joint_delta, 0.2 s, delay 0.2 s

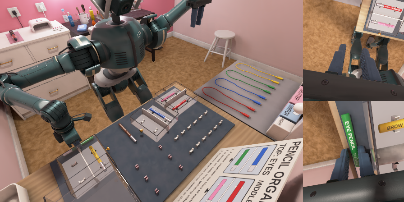R joints 109 101 -111 126 -94 90 -64, 292 -423 21, 0 0 -100, 100 0 0, 18. L joints 147 50 -101 102 -46 114 -122, 323 235 355, 0 0 -100, 0 -100 0, 28. Torso joints 254. Base. Camera 761 -393 599, -56 45 -70, 65 76 -3

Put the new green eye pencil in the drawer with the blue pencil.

R500500500500500500500482 B500500500
